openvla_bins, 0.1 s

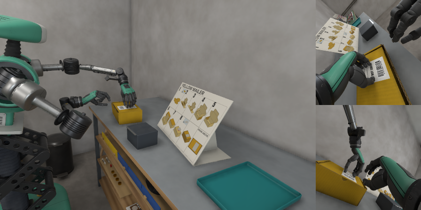R -307 -20 1084, 79 41 46, 49 -87 -8, 19, tips 15 30 124, 24 64 125, 6 63 125, -10 40 66, -21 39 59. L -204 -1 1173, -1 96 29, -57 -24 79, 40, tips 15 -20 124, 21 -74 125, 4 -75 125, -13 -75 121, -28 -76 109. Base. Camera 1224, 4 -96 -29

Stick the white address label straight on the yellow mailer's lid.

128 128 128 128 128 128 51 128 128 128 128 128 128 128 128 128 128 128 128 128 128 128 128 129 128 128 129 130 106 129 128 128 128 128 128 128 128 128 128 128 128 128 128 128 128 128 128
